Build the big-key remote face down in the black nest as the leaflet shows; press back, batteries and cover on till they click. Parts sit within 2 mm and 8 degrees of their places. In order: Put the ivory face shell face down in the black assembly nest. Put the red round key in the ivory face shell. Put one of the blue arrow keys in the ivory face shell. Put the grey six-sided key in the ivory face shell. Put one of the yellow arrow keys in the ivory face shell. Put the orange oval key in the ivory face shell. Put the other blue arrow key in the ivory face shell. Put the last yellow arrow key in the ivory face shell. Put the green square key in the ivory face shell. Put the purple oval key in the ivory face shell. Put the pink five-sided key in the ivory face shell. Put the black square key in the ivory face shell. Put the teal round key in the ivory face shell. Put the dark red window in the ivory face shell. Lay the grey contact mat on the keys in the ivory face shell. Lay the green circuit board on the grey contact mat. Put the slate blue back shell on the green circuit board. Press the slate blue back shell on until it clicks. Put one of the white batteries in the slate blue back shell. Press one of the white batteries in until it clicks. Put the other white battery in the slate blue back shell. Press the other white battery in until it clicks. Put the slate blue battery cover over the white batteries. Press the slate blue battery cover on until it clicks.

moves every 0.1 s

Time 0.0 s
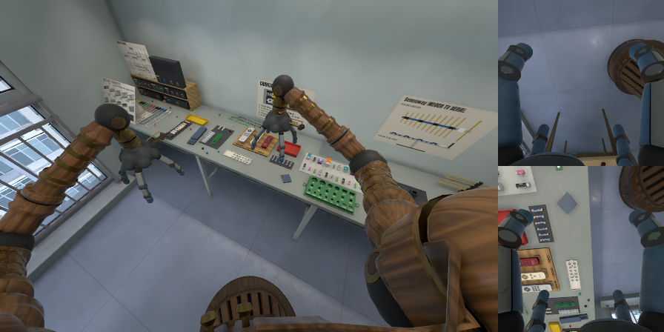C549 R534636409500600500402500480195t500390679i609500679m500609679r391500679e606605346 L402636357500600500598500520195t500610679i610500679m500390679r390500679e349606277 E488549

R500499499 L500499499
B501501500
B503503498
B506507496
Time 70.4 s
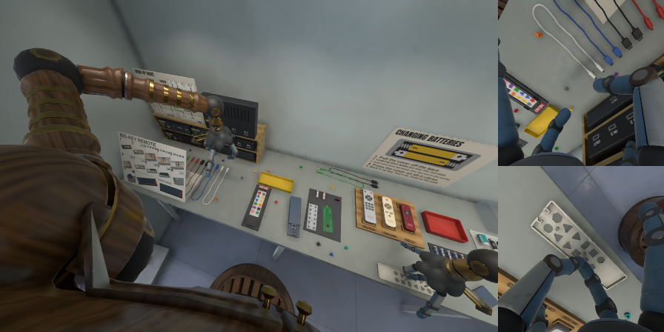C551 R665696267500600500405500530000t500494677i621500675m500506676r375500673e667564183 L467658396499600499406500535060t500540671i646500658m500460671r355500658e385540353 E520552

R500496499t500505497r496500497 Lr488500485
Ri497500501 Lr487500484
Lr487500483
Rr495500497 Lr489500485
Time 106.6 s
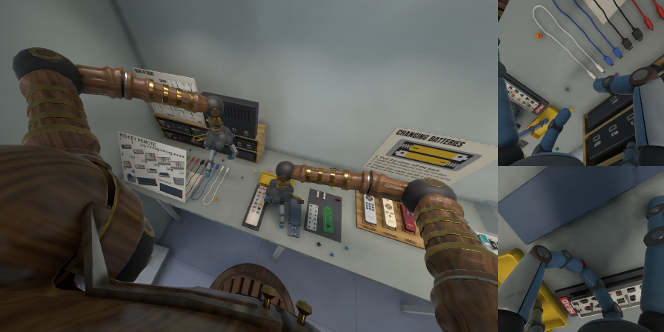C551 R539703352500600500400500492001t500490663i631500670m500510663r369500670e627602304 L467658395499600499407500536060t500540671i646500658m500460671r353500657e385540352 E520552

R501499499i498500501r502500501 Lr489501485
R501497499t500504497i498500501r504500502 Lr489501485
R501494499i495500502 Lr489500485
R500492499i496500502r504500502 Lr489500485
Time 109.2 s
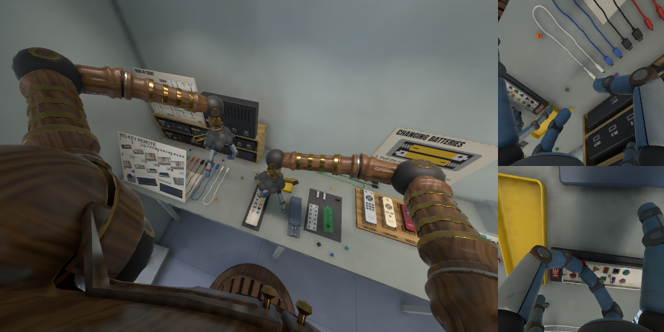C551 R528693359500600500418500443001t500490663i621500675m500510663r379500674e618592314 L467658395499600499406500535060t500540671i646500658m500460671r353500657e385540352 E520552

R484500508501485500500 Lr489501485
R485500508500484500500e482495511 Lr489501485
R486500508500484501500e482495510 Lr489501485
R488500507500485501500 Lr489501485
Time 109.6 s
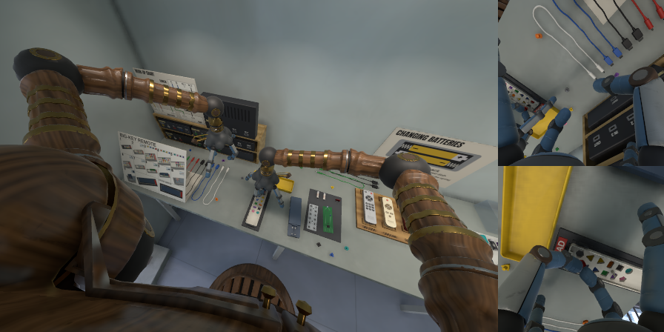C552 R521694363499600499434499425001t500490663i621500675m500510663r379500674e611591318 L467659395499600499407500536060t500540671i646500658m500460671r353500657e385540352 E520552

R490500505501485500500 Lr489501485
R492504504501487500500 Lr489501485
R495507503500491500500 Lr489501485
R497509501500495500500 Lr489501485
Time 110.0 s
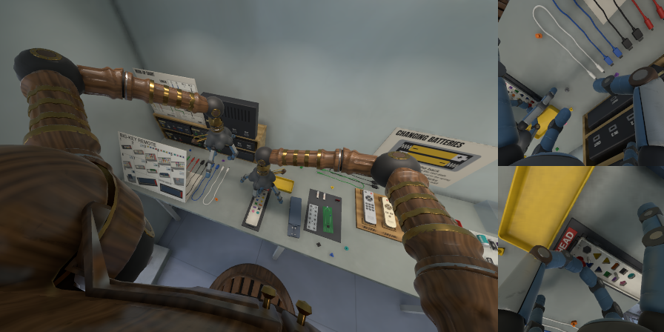C552 R518697365500600499448499415001t500490663i621500675m500510663r379500674e606591320 L467659395499600499407500535060t500540671i646500658m500460671r353500657e385540352 E520552

R498508500501497501500 Lr489501485
R500505500 Lr489501485
Lr489501485
R500500499 Lr489501485
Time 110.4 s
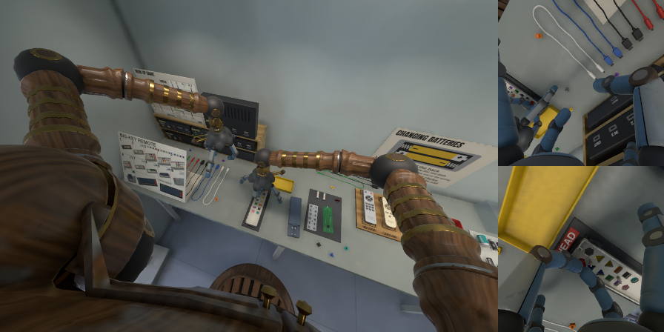C551 R517699365499600500449499414001t500490663i621500675m500510663r379500674e605593320 L467659395499600499407500536060t500540671i646500658m500460671r353500657e385540352 E520552

Lr489501485
Lr489501485
R501499499 Lr489501485
Lr489501485
Lr489500485
Lr489500485
R501500499500499499500 Lr489500485
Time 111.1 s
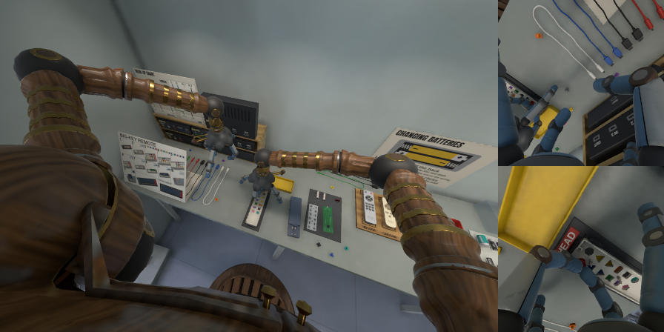C551 R517699365499600500450500414001t500490663i621500675m500510663r379500674e605593320 L467659395499600499406500535060t500540671i646500658m500460671r353500657e385540352 E520552

R501501499 Lr489501485
R500502498 Lr489501485
R500502498 Lr489501485
R500502499 Lr489501485
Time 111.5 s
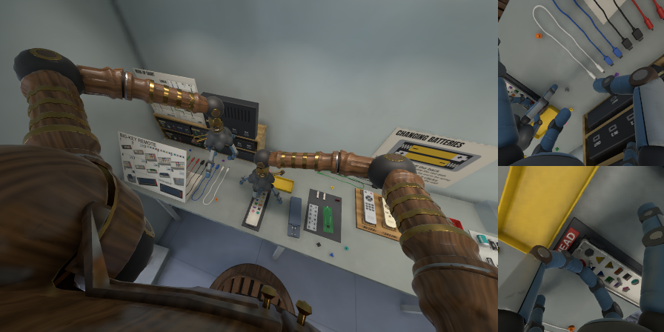C551 R517700365500600500450500413001t500490663i621500675m500510663r379500674e605593320 L467659395499600499406500535060t500540671i646500658m500460671r353500657e385540352 E520552

Lr489501485
R501501499 Lr489501485
R501501499 Lr489501485
Lr489501485
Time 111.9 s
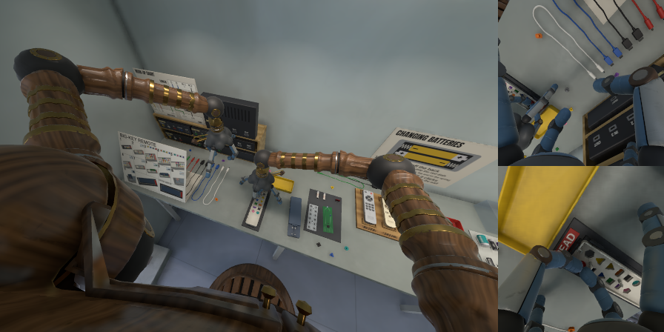C551 R517701365500600500450500413001t500490663i621500675m500510663r379500674e604594320 L467659395499600499407500535060t500540671i646500658m500460671r353500657e385540352 E520552

Lr489501485
Lr489501485
Lr489501485
Lr489501485
Lr489501485
Lr489501485
Lr489501485
Rt500502499m500497498 Lr489500485
Rt500501500m500499500 Lr489500485
Rt500499500m500501500 Lr489500485
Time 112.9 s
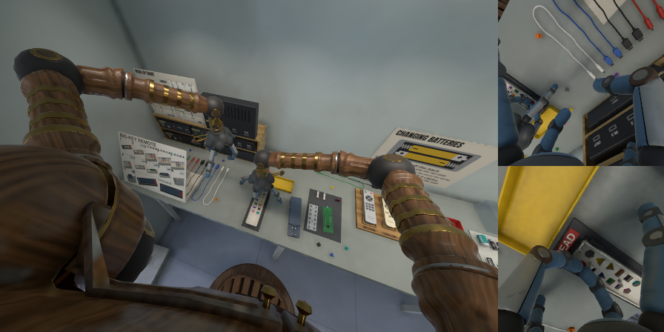C551 R517701365500600500450500413001t500490663i621500675m500510663r379500674e604594320 L467659395500600499406500535060t500540671i646500658m500460671r353500657e385540352 E520552

Rt500498500m500502500 Lr489501485
Rt500497500m500503500 Lr489501485
Ri510500494r490500494 Lr489501485
Ri516500490m500502500r485500491 Lr489501485
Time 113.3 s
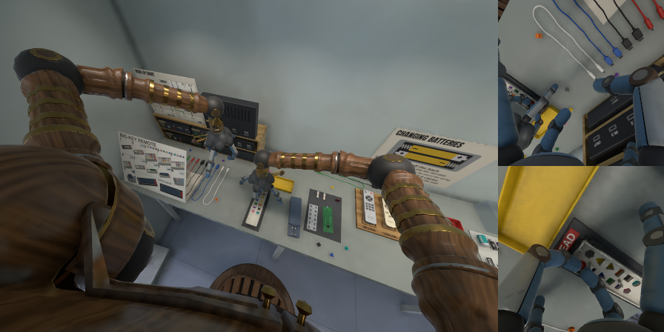C551 R517701365500600500450500413006t500487663i625500673m500513663r375500672e604594320 L467659395499600499406500535060t500540671i646500658m500460671r353500657e385540352 E520552

Ri516500490 Lr489501485
Ri510500493r491500494 Lr489501485
Rr495500496 Lr489501485
Lr489501485
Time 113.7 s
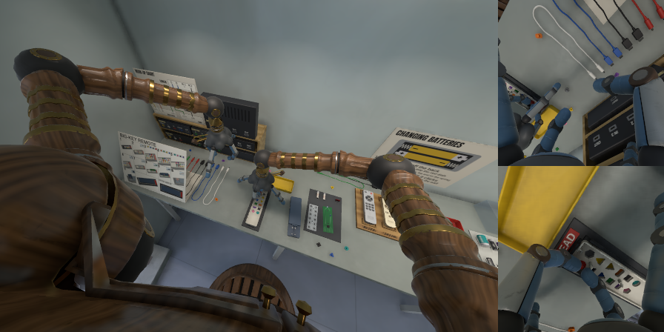C551 R517701365500600500450500413007t500487663i638500664m500514663r363500664e604594320 L467659395499600499407500535060t500540671i646500658m500460671r353500657e385540352 E520552

R501498499i501500499r498500499 Lr489501485
R501496499 Lr489501485
R500493499i503500498r497500498 Lr489501485
R500490499i505500496r495500497 Lr489501485
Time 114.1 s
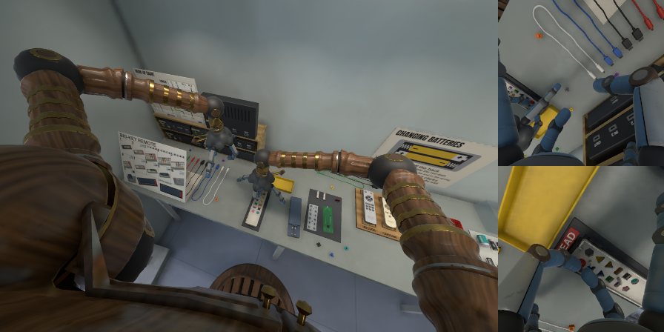C551 R517699365500600500450500413007t500487663i640500663m500514663r360500663e605593320 L467659395500600499407500535060t500540671i646500658m500460671r353500657e385540352 E520552

R500487499i506500495r494500496e500491503 Lr489501485
R500487499r495500496 Lr489501485
Ri503500497 Lr489501485
R501497499r499500499 Lr489501485
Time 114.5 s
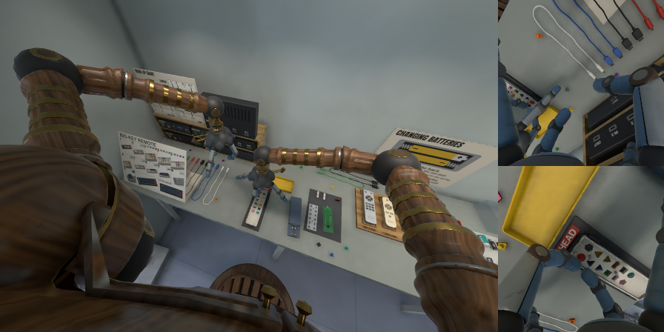C551 R517695365500600500450500413007t500487663i645500658m500514663r356500660e606590321 L467659395500600499407500536060t500540671i646500658m500460671r353500657e385540352 E520552

Ri501500499r497500497 Lr489500485
Rr497500497 Lr489500485
R503499497t500499500m500501500 Lr489500485
R508498491500499500500r497500497 Lr489501485
R515496485500498500500t500496500m500503500 Lr489501485
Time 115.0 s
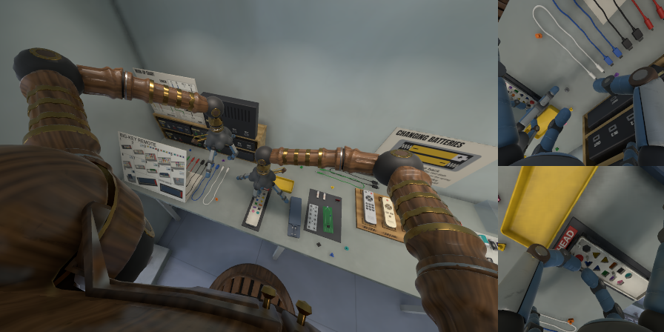C552 R519694363500600500451500413008t500486663i646500657m500514663r357500660e608590320 L467659395500600499406500535060t500540671i646500658m500460671r353500657e386540352 E520552

R521494478500497500500 Lr489501485
R526494473500497500500t500497500m500503500e528493488 Lr489501485
R530495469500496500500t500497500m500503500e530492485 Lr488501485
R531497468500496500500e532494482 Lr489501485
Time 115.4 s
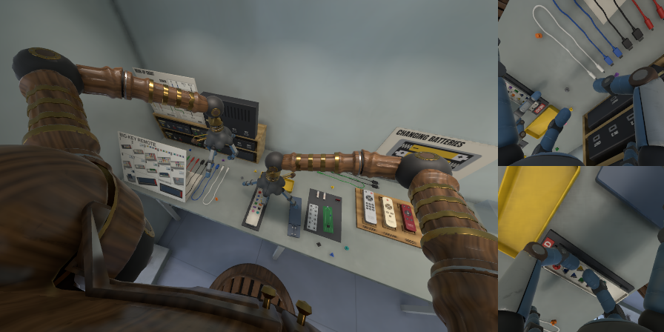C552 R529692353500600501455501411015t500482663i646500657m500517663r357500660e620586314 L467659395500600499406500535060t500540671i646500658m500460671r353500657e385540352 E520552

R532499467499496500500e531495480 Lr488501485
R532500466499497499500e531495479 Lr489501485
R533499465499497499500e531493477 Lr489500485
R533500465499497500500e531493475 Lr489500485
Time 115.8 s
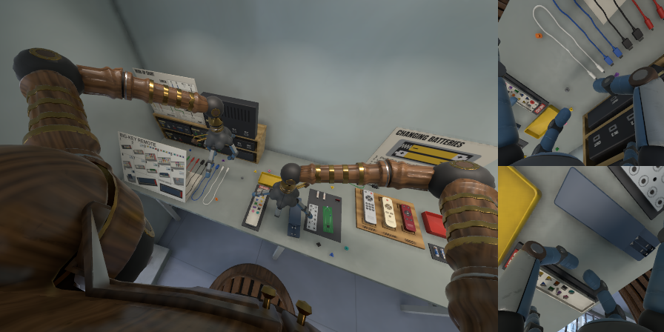C551 R543692338500600501460501408018t500481663i646500657m500519663r357500660e634584304 L467659395500600499407500535060t500540671i646500658m500460671r353500657e385540352 E520552

R533500465499497500500 Lr489500485
R533501465499496500500 Lr489501485
R532500465499496500500 Lr489501485
R532501466500497499500 Lr489501485
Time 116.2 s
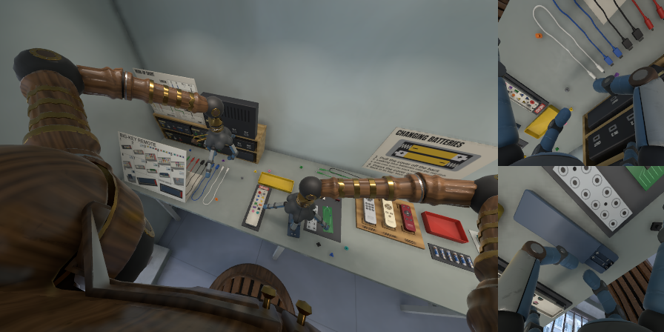C551 R557692323499600500465500406018t500481663i646500657m500519663r357500660e648581292 L467659395500600499406500535060t500540671i646500658m500460671r353500657e385540352 E520552

R532501466500497499500 Lr489501485
R533501467499497500500 Lr489500485
R533501468499497500500 Lr489500485
R532501468499497500500 Lr489500485
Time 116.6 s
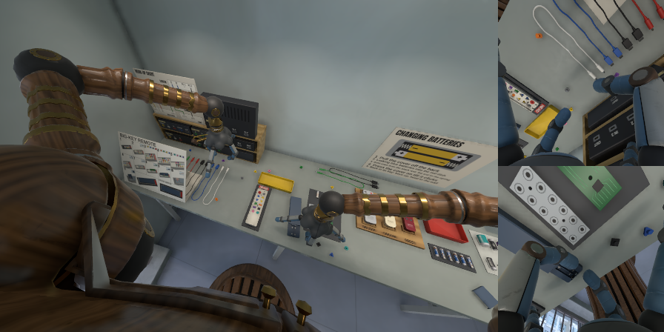C551 R571693309500600501470501405018t500481663i646500657m500519663r357500660e659576277 L467659395500600499406500535060t500540671i646500658m500460671r353500657e385540352 E520552

R531500468500497500500 Lr489500485
R531501469500497499500 Lr489501485
R531502471499497499500 Lr489501485
R529503474499497500500 Lr489501485
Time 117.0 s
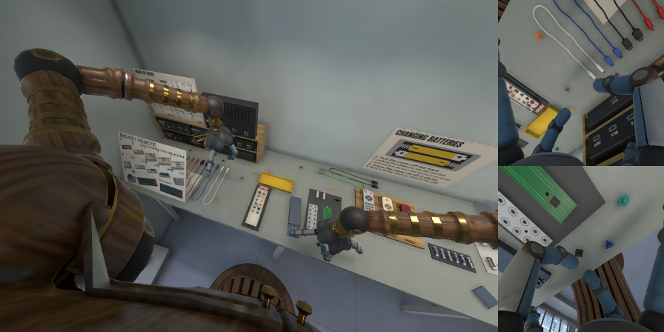C551 R585693296500600500474500403018t500481663i646500657m500519663r357500660e667570261 L467659395499600499406500535060t500540671i646500658m500460671r353500657e385541353 E520552

R525503477500497500500 Lr489500485
R520505482500497500500 Lr489500485
R515509488 Lr489500485
R509510492500499500500 Lr489500485
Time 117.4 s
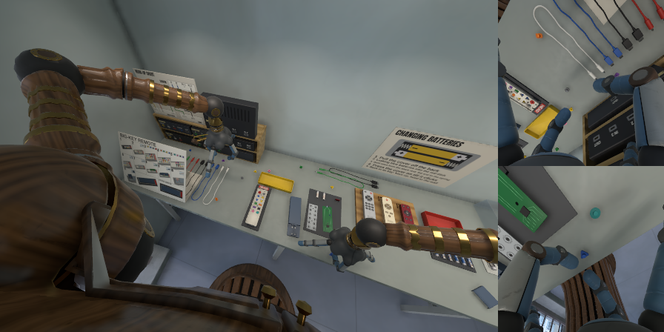C551 R594696289500600500478500402018t500481663i646500657m500519663r357500660e671566251 L467659396499600499406500535060t500540671i646500658m500460671r353500657e385541353 E520552

R504505496 Lr489500485
Lr489500485
Lr488500485
Lr489500485
Lr489500485
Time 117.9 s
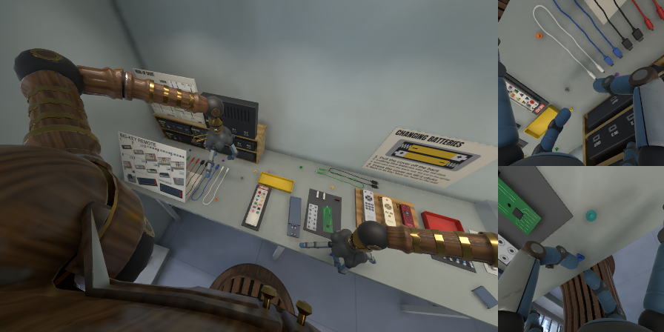C551 R595697288500600501479500402018t500481663i646500657m500519663r357500660e671566250 L467659396499600499406500535060t500540671i646500658m500460671r353500657e385541353 E520552

Lr489500485
R500501499 Lr489500485
R499503500 Lr489500485
R499506500499500500500 Lr489501485
R499507500 Lr489501485
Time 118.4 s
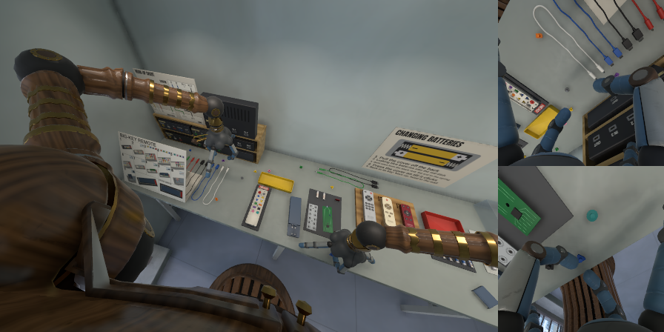C551 R595699288500600500479500402018t500481663i646500657m500519663r357500660e671567251 L467659396499600499406500535060t500540671i646500658m500460671r353500657e385541353 E520552

R499507500 Lr489501485
R500507499 Lr489500485
R500506499 Lr488500485
R500505500e500509497 Lr489500485
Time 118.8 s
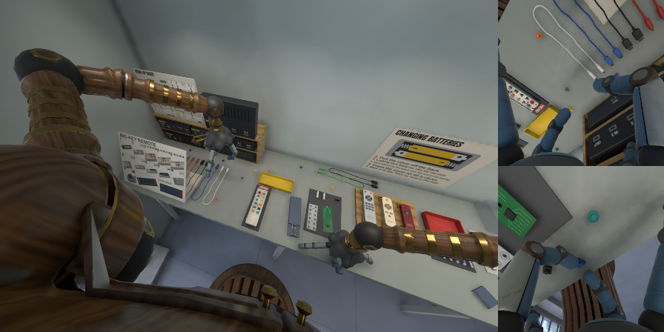C551 R595702288500600499479499402018t500481663i646500657m500519663r357500660e670570251 L467659395499600499406500535060t500540671i646500658m500460671r353500657e385541353 E520552

R500505500e501513492 Lr488500485
R500504499e501514490 Lr489500485
R500502499e501511492 Lr489500485
R500501499e500506496 Lr489500485
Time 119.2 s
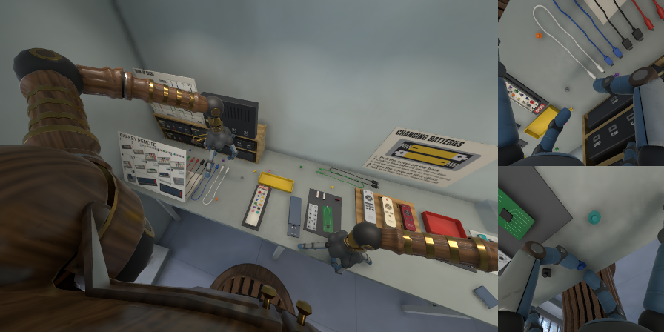C551 R595703288500600499479499402018t500481663i646500657m500519663r357500660e671575247 L466658396499600499406500535060t500540671i646500658m500460671r353500657e385540353 E520552

Lr489500485
Lr488500485
Lr488500485
Rt500502500m500498500r497500498 Lr489500485
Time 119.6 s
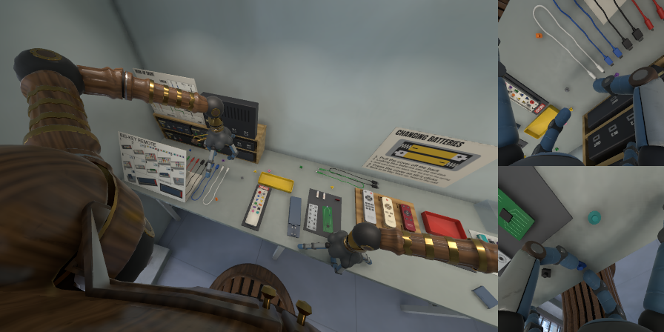C551 R595704288500600500479500402018t500481663i646500657m500519663r357500660e671576247 L467659396499600499406500535060t500540671i646500658m500460671r353500657e385540353 E520552

Rt500506500m500495500 Lr489500485
Rm500495500 Lr489500485
Rt500506499m500494499 Lr488500485
Rt500506499m500494499 Lr488501485
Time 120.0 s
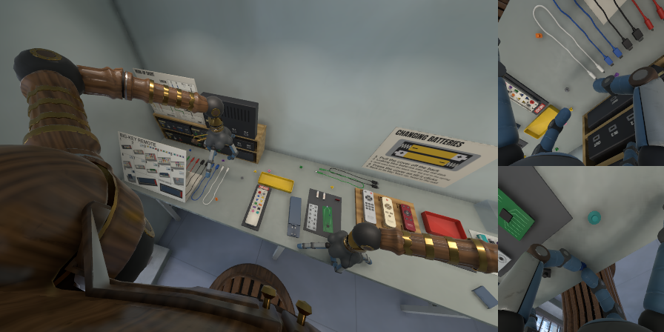C551 R595704288500600500479500402005t500488663i646500657m500513663r354500658e671576247 L467659396499600499406500535060t500540671i646500658m500460671r353500657e385540353 E520552

Rt500505500m500495500 Lr489501485
Rt500505500m500495500 Lr489501485
Rt500501498i499500501m500498497r501500501 Lr488500485
Rt500502497i494500505m500495495r507500506 Lr488500485
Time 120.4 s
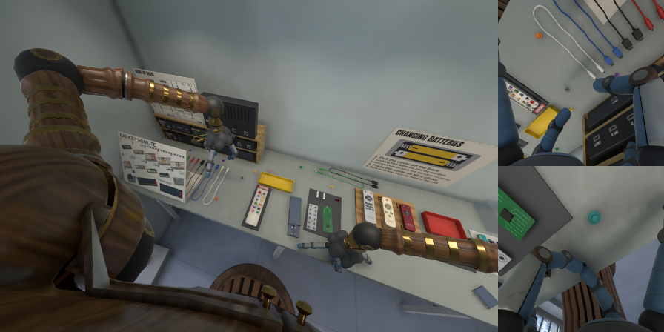C551 R595704288500600500479500402001t500490663i645500658m500511663r355500658e671575247 L467659396499600499406500535060t500540671i646500658m500460671r353500657e385541353 E520552

Rt500502496i492500506 Lr489500485
Rt500504498i492500506m500494497r508500506 Lr489500485
Ri492500506r508500506 Lr489500485
Ri492500505r508500506 Lr488500485
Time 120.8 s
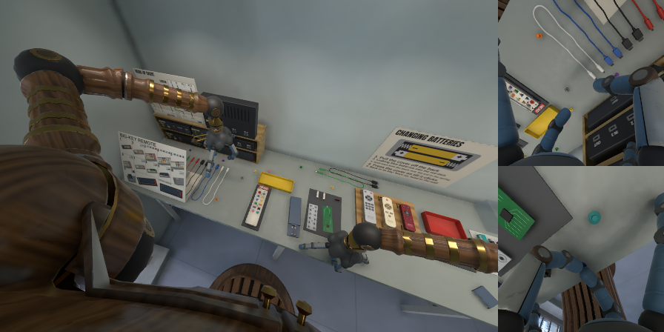C551 R595704288500600500479500402001t500490663i636500665m500511663r364500665e671576247 L467659396499600499406500535060t500540671i646500658m500460671r353500657e385541353 E520552

Ri492500505r508500505 Lr488500485
Ri492500505m500494496r508500505 Lr489500485
Rr508500505 Lr489500485
R500499499i496500503r508500504 Lr489500485
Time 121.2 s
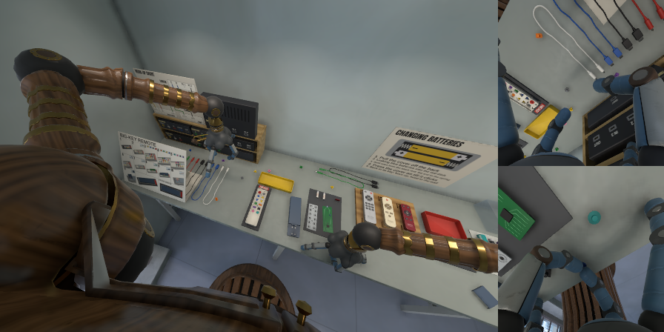C551 R595703288500600500479500402001t500490663i627500671m500511663r374500672e671575247 L467659396499600499406500535060t500540671i646500658m500460671r353500657e385540353 E520552

R500497499t500504497i495500503r506500504 Lr489501485
R500495500i495500503r504500502 Lr489501485
R500492500 Lr488501485
R500491499 Lr488500485
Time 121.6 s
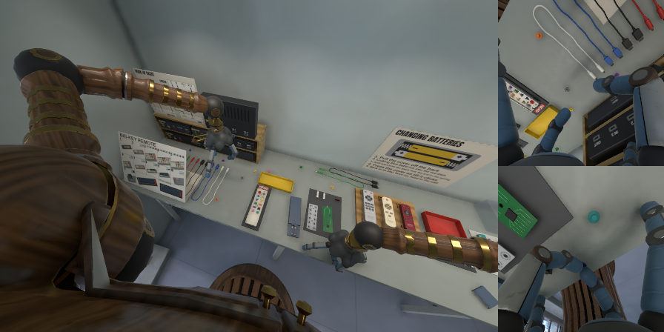C551 R595701288500600500479500402001t500490663i623500673m500511663r379500674e671574247 L467659396499600499406500535060t500540671i646500658m500460671r353500657e385540353 E520552

R500491499 Lr488500485
R499491499 Lr489500485
R499491499 Lr489500485
R500493499 Lr489500485
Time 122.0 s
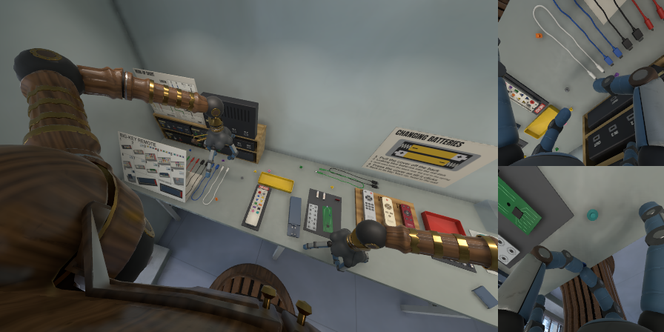C551 R594697288500600500479500402001t500490663i622500674m500511663r379500674e671571247 L467659396499600499406500535060t500540671i646500658m500460671r353500657e385540353 E520552

R500495500 Lr488500485
R500497500 Lr489500485
Lr489500485
Lr489500485
Lr488500485
Lr488500485
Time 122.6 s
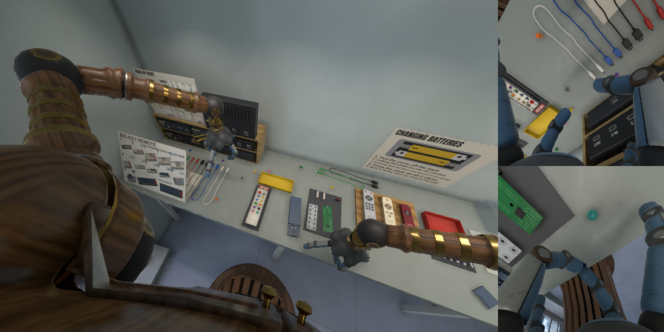C551 R595696288500600500479500402001t500490663i622500674m500511663r379500674e671569247 L467659396499600499406500535060t500540671i646500658m500460671r353500657e385540353 E520552

R495497503 Lr488500485
R488493508500499500500 Lr489500485
R481491514 Lr489500485
R475491520501499499500 Lr489500485
